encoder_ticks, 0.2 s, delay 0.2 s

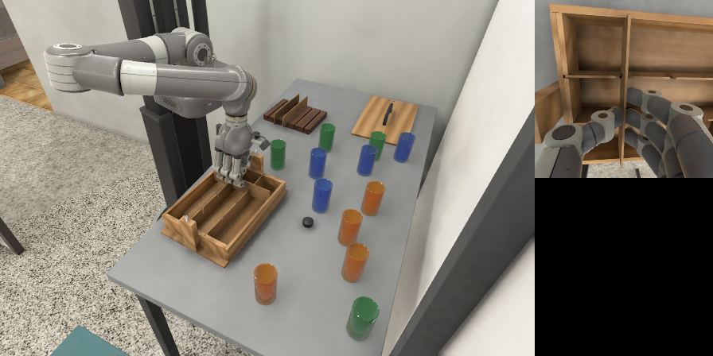R joints 90 79 91 137 -120 105 95, 403 -156 80, 2 -11 -99, 15 -98 11, 0, tips 0 -11 175, 30 9 178, 0 9 177, -30 9 178. Torso joints 780. Base. Camera 967 -677 741, -49 57 -66, 76 65 0
3075,2950,3084,3603,680,3241,3128,0,0,-11,175,30,9,178,0,9,177,-30,9,178,780,0,0,2048

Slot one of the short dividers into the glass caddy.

3066,2965,3048,3604,652,3225,3144,0,0,10,164,30,-4,172,0,-1,173,-30,-4,172,780,0,0,2048
